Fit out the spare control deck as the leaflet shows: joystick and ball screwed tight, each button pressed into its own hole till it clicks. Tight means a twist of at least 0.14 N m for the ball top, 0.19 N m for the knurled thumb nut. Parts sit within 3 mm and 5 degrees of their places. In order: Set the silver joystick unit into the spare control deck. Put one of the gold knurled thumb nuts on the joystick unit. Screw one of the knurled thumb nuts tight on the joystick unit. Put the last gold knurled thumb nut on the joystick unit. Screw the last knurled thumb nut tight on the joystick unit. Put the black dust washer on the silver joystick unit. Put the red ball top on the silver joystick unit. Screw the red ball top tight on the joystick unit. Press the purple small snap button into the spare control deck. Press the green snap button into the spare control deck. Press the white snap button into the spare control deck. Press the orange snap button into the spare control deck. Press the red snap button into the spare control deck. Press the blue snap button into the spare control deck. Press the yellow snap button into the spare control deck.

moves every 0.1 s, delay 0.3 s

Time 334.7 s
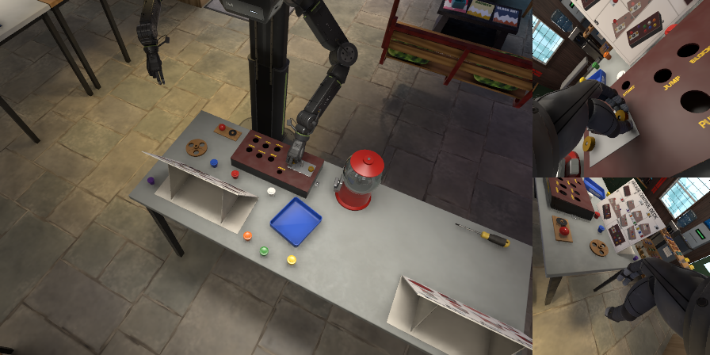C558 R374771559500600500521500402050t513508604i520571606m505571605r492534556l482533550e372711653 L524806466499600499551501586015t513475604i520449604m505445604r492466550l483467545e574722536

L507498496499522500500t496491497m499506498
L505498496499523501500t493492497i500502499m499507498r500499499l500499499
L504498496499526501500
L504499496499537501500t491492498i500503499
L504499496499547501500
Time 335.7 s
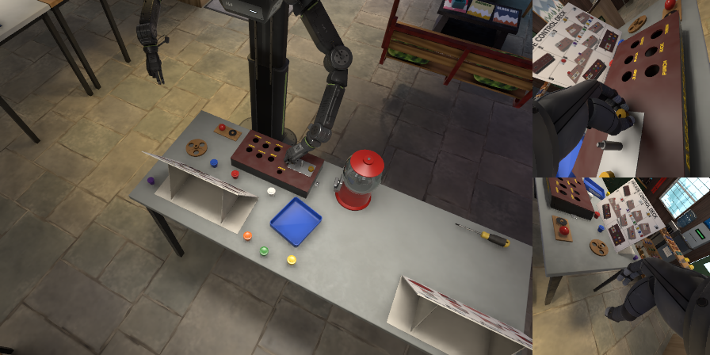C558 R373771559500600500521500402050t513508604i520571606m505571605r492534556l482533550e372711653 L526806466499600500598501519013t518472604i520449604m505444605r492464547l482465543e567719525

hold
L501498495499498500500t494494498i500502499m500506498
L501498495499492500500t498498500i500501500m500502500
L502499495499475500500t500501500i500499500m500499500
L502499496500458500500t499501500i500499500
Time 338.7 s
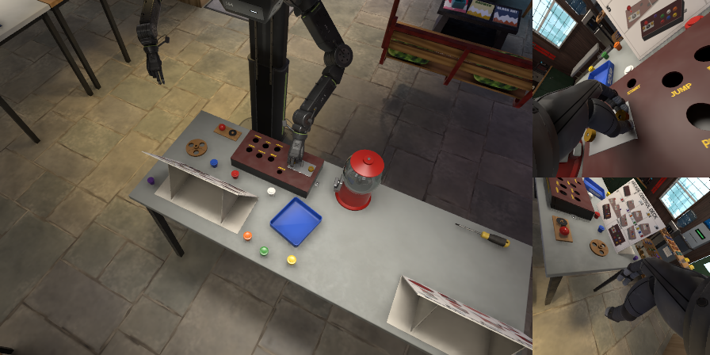C558 R374771559500600500521500402050t513508604i520571606m505571605r492534556l482533550e372711653 L525806465500600498535502594016t514476604i519450604m505445605r491466553l483468548e571729542

L511498496499525500500t499489497i500502499m499507497r500500498
L509498496499523499500t496491497r500500498l500499498
L507498496499523500500t493492497m500509497r500499498
L506498497499525501500t495491497i499502500m500507498r500499498
L506498496499537501500l500499499
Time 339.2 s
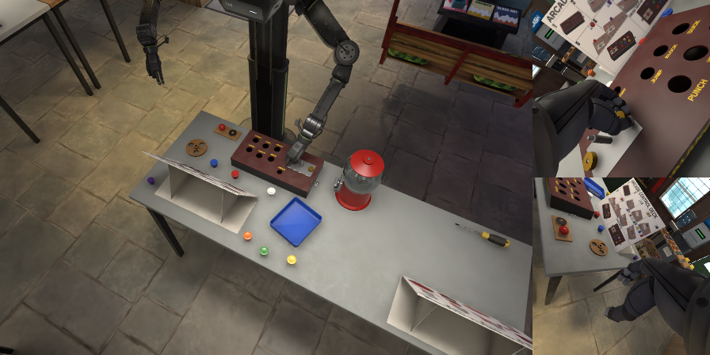C558 R373771559500600500521500402050t513508604i520571606m505571605r492534556l482533550e372711653 L525806466500600500573500568008t519471603i519453604m505446604r492466550l482468545e574712525

L505498496499548501500
L504498496499543502500t492495499m499506498r500499499
Lt491497499i499503499l500499499
L503498496500514502500t491499500i500502499m500505498r500499499
Lt491500500i500501499m500504498
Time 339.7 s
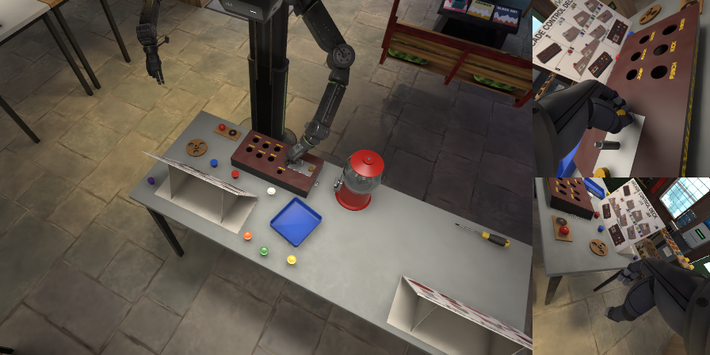C558 R373771559500600500521500402050t513508604i520571606m505571605r492534556l482533550e372711653 L526806466500600500595500530007t523468602i520451605m506446605r492465548l482466543e570718526

Lt491501501m500504499l500500501
Lt491501500r500500501
L502498496499500500500t491499500
hold
Li499502500
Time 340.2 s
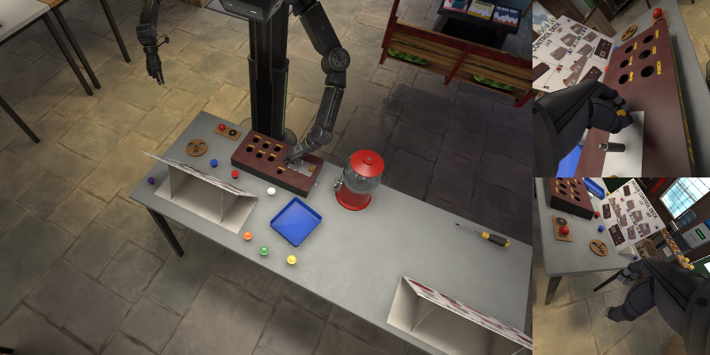C558 R373771559500600500521500402050t513508604i520571606m505571605r492534556l482533550e372711653 L526806466498600500599502512009t522470603i520450604m506445605r492464547l481465543e565720524

Lt494499499
Lt493502500i500499500m500503499r500500501l501500501
Lt492508501i500494500m500498499r500500503l501502503
Lt492512501i500490500m500494499r500502504l501502505
Lt491511501i500491500r500501503l500501503
Lt493507500i500493500m500496500
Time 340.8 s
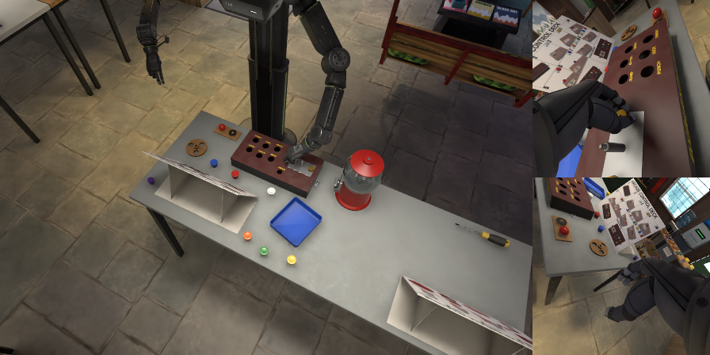C558 R373771559500600500521500402050t513508604i520571606m505571605r492534556l482533550e372711653 L526806466498600500599502512010t522470603i520450605m506445606r492464548l482465544e565720524

Lt497503500i500497500r500500502l500500501
L500499502
L500499502500497500500t501499500i500501500l500500501
L501500501500479500500r500500502l500500502
L501500500500458499500
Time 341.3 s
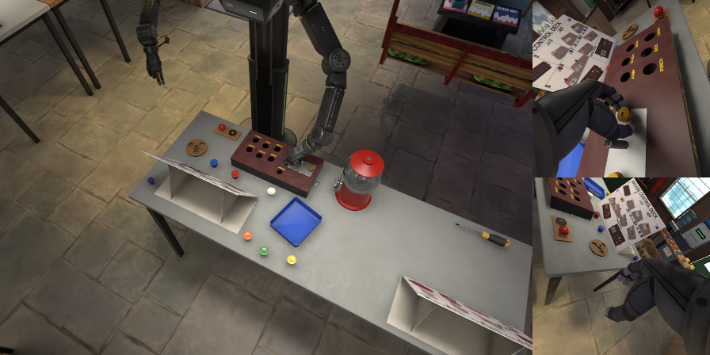C558 R374771558500600500521500402050t513508604i520571606m505571605r492534556l482533550e372711653 L527806464498600500599502512032t512483604i520438605m506439605r492466553l482467548e565720523

L501500500500452500500
L499499502499459501500e521480503
L499499502499469502500
L499499501499475501500
L500500502500477501500
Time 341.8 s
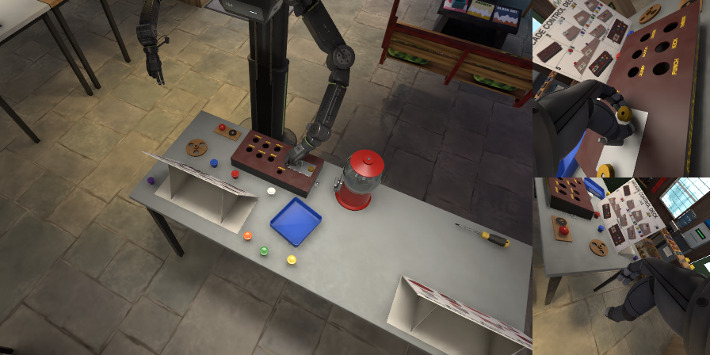C558 R373771559500600500521500402050t513508604i520571606m505571605r492534556l482533550e372711653 L527806464500600500591500542031t512482604i520439605m506439605r492466555l482467550e570717527

L499499503500479501500
L498499503500479502500
L498499502499483502500t501496500i500504500m500505500e505513515
L500499500499491501500
L502499499499499500500i500504500m500505500
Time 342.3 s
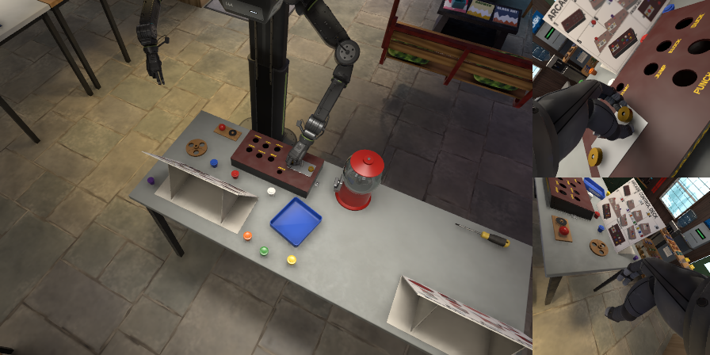C558 R373771559500600500521500402050t513508604i520571606m505571605r492534556l482533550e372711653 L527806464500600499570500572031t512482604i520439605m506439605r492466555l482467550e574710524

L501499499499505500500t500497500i500504500m500505500
L499500501500509500500t500499500i500504500m500505500
L500500501500511500500t500502500i500504500m500505500e493482481
L503500500500512499500i500504500m500499500e494489487
L504500499500513499500i500504500
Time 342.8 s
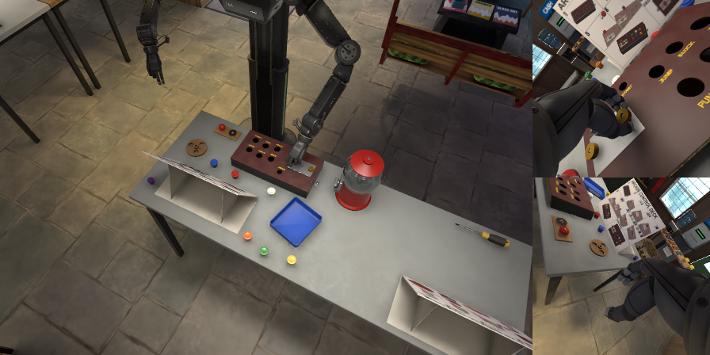C558 R373771559500600500521500402050t513508604i520571606m505571605r492534556l482533550e372711653 L526806465499600499561502579022t513479604i520444605m506445605r492466555l482467550e575712526

L503500500500515500500t500496500i500501500m499503499
L501499501500521500500t501484496i498507497m499510496r500500498l501500498
L501499501500527501500t502473491i497513495m499515494
L501499501499532501500t503470487i497517493m499515492r500500497
L501498501499534502500i498517493m499515493l500500498
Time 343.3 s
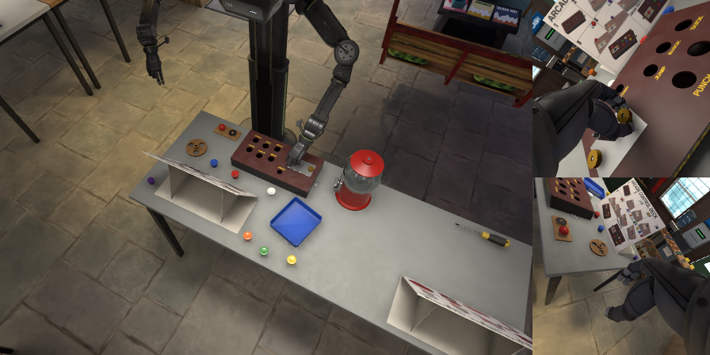C558 R373771559500600500521500402050t513508604i520571606m505571605r492534556l482533550e372711653 L526806464500600499573501568021t513480604i521447606m505446605r492466555l482467550e573709523

L500498501499535501500i498518493r500500498
L500498501500534501500t500472488r500500498l500500498
L500498501500526500500t499472488r500500498l501500498
L500499501500516500500
Lt499472488r500500498l500499498
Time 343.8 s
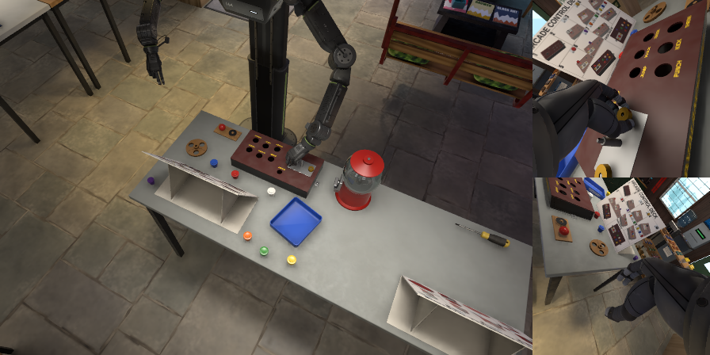C558 R373771559500600500521500402050t513508604i520571606m505571605r492534556l482533550e372711653 L526806465499600499594502535015t516476604i521447605m502450604r492466552l482467547e569717525

hold
hold
Lt499472488r500499498l500499499
Lt498477491i496514495m502512494
Lt499491497i498505498m501505498r499500500
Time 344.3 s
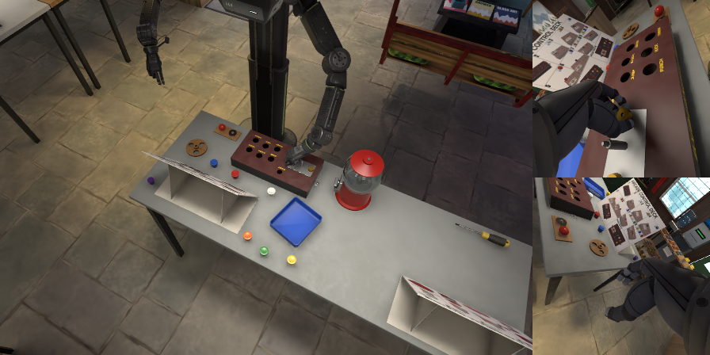C558 R373771559500600500521500402050t513508604i520571606m505571605r492534556l482533550e372711653 L526806465498600499599502513015t515476604i521448605m502450604r492466549l482466545e565719523

Lt501500500i501500500m500499500r500501501l500501501
Lt501501500i501499500
L501499500t500501500i501498500m499498500
Lt500501500i500498500m499498500
Lt499504500i500495500m499494500r500500501
Lt498505500i499494500m502493500r500500502l500500503
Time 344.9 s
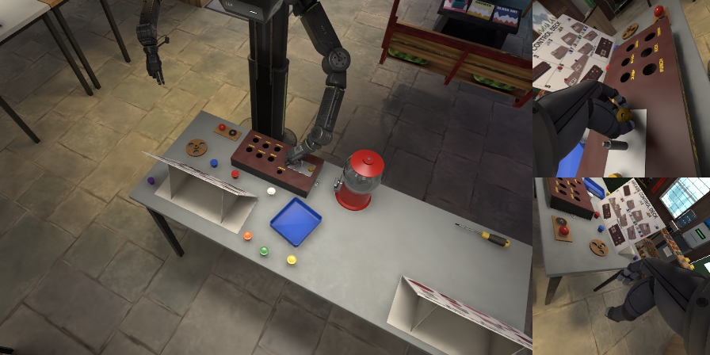C558 R373771559500600500521500402050t513508604i520571606m505571605r492534556l482533550e372711653 L526806464498600499599502513019t515479604i522446605m502448605r492466549l482466544e565719523

Lt498503500m503494500r500499504
Li499498500m503496500r500500503
Li499499500m502498500r500500503l500500501
Ll500500501
Lr500500502l501501502e497509506
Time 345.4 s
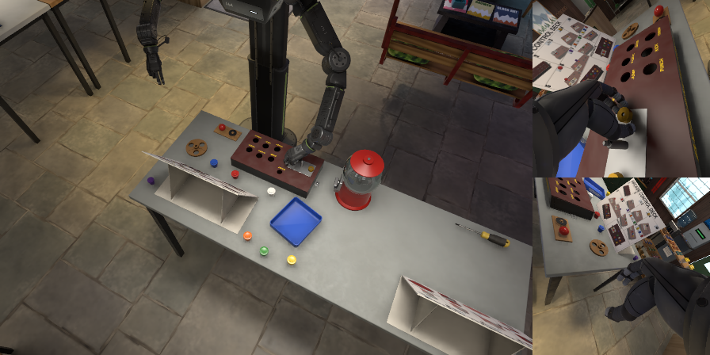C558 R373771559500600500521500402050t513508604i520571606m505571605r492534556l482533550e372711653 L526806464498600499599502513030t514483604i521440605m503441605r492466551l482467547e565719523

L500499501m501500500l501501502e495514510
Ll500500501e493519513
Ll500500501e491520513
L501500502500498500500e491521515
L502501502500479499500r500500501e505519527
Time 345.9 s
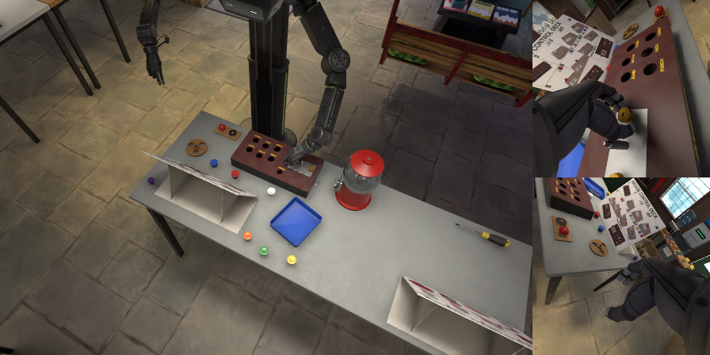C558 R373771559500600500521500402050t513508604i520571606m505571605r492534556l482533550e372711653 L526806464498600500599502513031t513483604i520439605m505439605r492466555l482467549e564721524

L503501502500456499500
L502501502500439499500e528507542
L500500502499433501500t500501501i500501500e520512545
L499499501498445502500t500496501i500505500m500504501
L499498499497467503500i499502500
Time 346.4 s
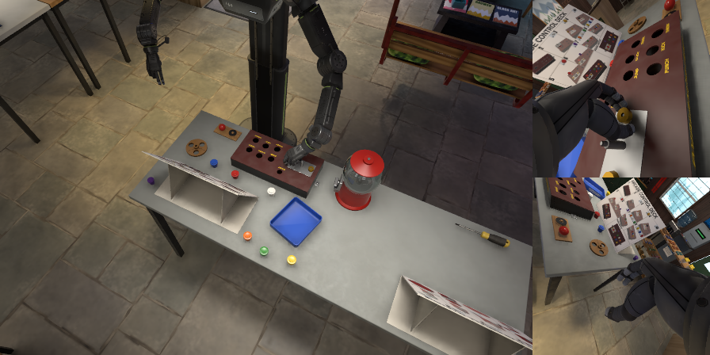C558 R373771558500600500521500402050t513508604i520571606m505571605r492534556l482533550e372711653 L526806464500600500596500528031t512482604i520439605m505439605r492466556l482467550e564728532

L500499498497487502500t501495500m500504500
L502500497498500501500t502494500m500505500
L500501500500511501500t501495500m500505500
L500500501500520500500t500499500m500505500
L500501501500528500500t499498499i500502499m500501499
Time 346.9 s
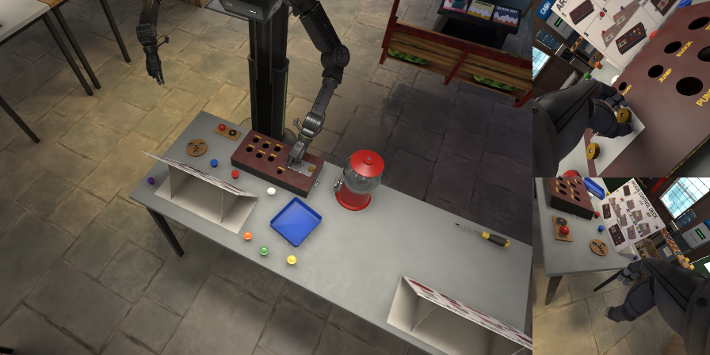C558 R373771559500600500521500402050t513508604i520571606m505571605r492534556l482533550e372711653 L526806465500600499561501579025t512479605i521439606m506443605r492466556l482467550e569731544

L500500501500533500500t500486496i499508498m499507497r500500499l500500499
L500500501500535501500t501474490i498513496m499512494r500500497l500500498
L500500500500536501500t502469486i498515496m499515493l501500498
L499499500500536502500m500516492l501500498
L499499500500536501500t500472487m500515493r499500498l501500498
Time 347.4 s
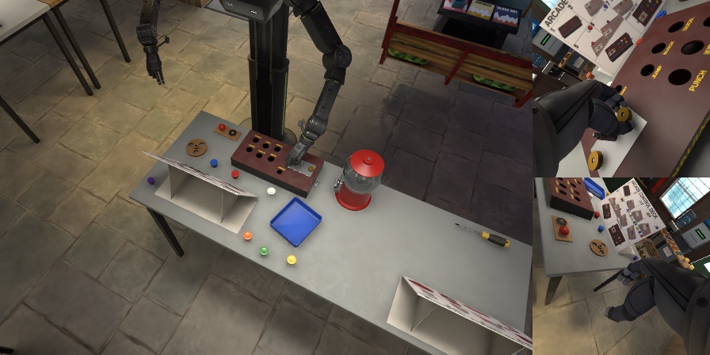C558 R373771559500600500521500402050t513508604i520571606m505571605r492534556l482533550e372711653 L527806465500600499578501562020t514477604i520442605m505446605r492466556l482467550e569728539

L498499501500529501500r499500498
L498499501500519501500t498472487r500500498l500500498
hold
L499499501r500500498l500500498
hold
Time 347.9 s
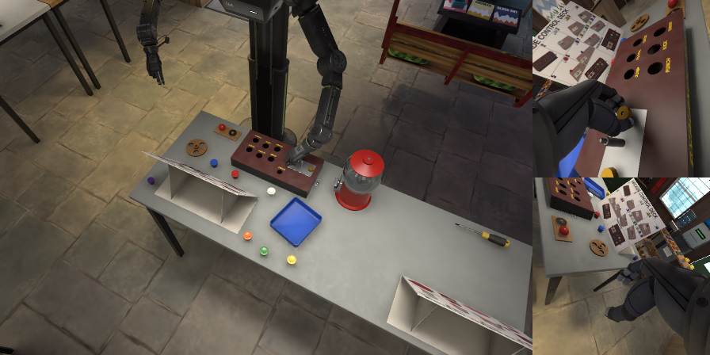C558 R373771559500600500521500402050t513508604i520571606m505571605r492534556l482533550e372711653 L527806464499600500598501521016t516474604i519444605m505447605r492466552l483467547e562728531

hold
Lt499473488i499512496m500514493r500500498l500500499
Lt498486495i499506498m500507497r500500499
Lt500501500i499500500m501500500r500500501l500500501
L499499501i500499500m500499500r500500501l500500501
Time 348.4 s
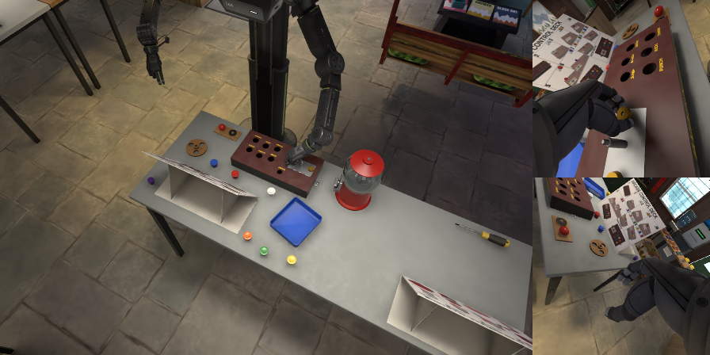C558 R374771559500600500521500402050t513508604i520571606m505571605r492534556l482533550e372711653 L527806464498600500599502513016t515475604i520445605m504448605r492466549l482467544e560728529

Lt500501500i500498500m500498500
Lt500500499i500497500m500498500
Lt500502500i500496500m500496500
Lt499505500i500495500m500494500r500500502l500500501
Lt497505500i500497500m501495500r500501502
Li500500501r500499504l500499503
Lt498501500r500499503
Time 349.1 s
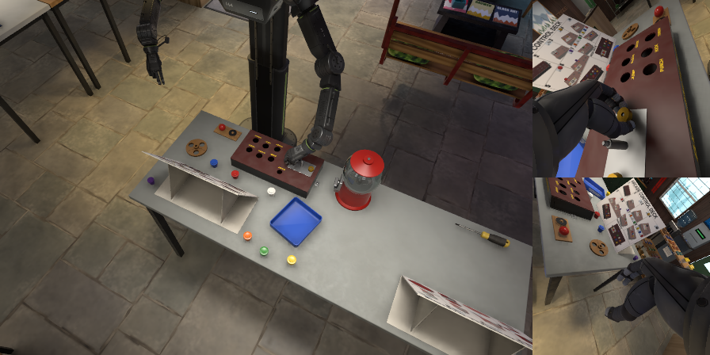C558 R373771559500600500521500402050t513508604i520571606m505571605r492534556l482533550e372711653 L526806464498600500599502513023t515479604i519441605m504444605r492466549l482467545e560728529

L501500501500486499500i501501500m500499500r500499503l500500503
L502500501500463499500
L501500502500444499500
L500500503499434500500r500500501l501500501e523511545
L499499502498440502500t501496500i500504500m500504500
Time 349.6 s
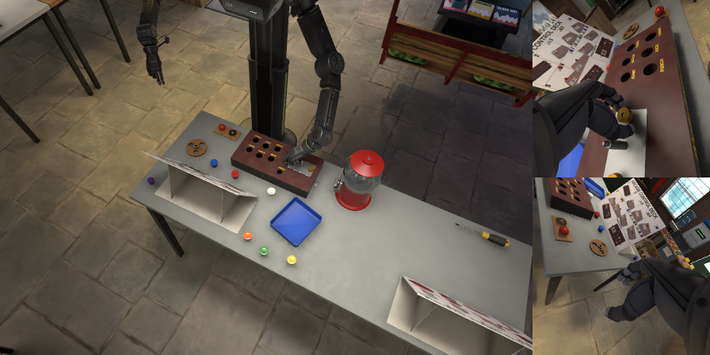C558 R373771559500600500521500402050t513508604i520571606m505571605r492534556l482533550e372711653 L526806464498600500599502515031t513483604i520439605m505439605r492466554l482467548e561728529

Li499500500
L500498498497481502500m500504501
L502498498498496501500t501496501m500504501
L502500500499507501500t500497500m500504500
L501500501500517500500t500502500m500505500
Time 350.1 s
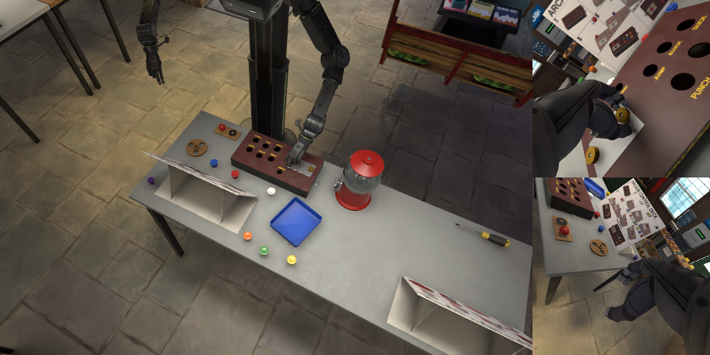C558 R373771559500600500521500402050t513508604i520571606m505571605r492534556l482533550e372711653 L526806466500600500565500576028t512480604i522439605m505442605r492466555l482467550e568731543

L501500501500526500500m500505500
L500500501500532500500t500496499i500501500m500502499
L500499501500534501500t501482496i499508499m500507497r500500498l500500499
L500499501500535501500t503471490i499513497m500512494l500500498
L499498500499535501500t503470487i499514496m500515492r500500497
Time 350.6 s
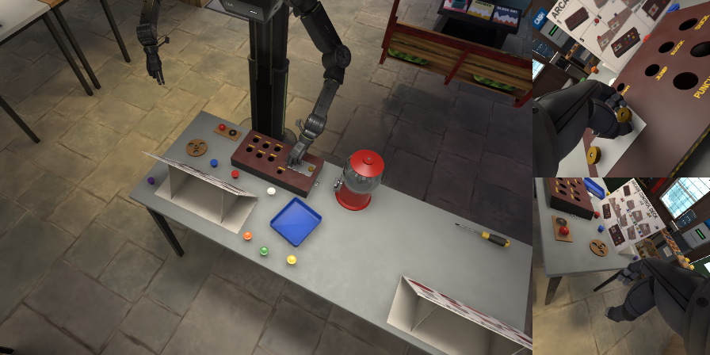C558 R374771559500600500521500402050t513508604i520571606m505571605r492534556l482533550e372711653 L527806465500600499571501570025t513480604i520438605m505446606r492466555l482467550e569730541

L499498500499536501500t502471486i499512496m499517491l501500498
L498498501500532501500t501471487r500500498l501500498
L498498502500522501500m499517492r500500498
L498498501500512500500i498512496r500500498l500500498
hold
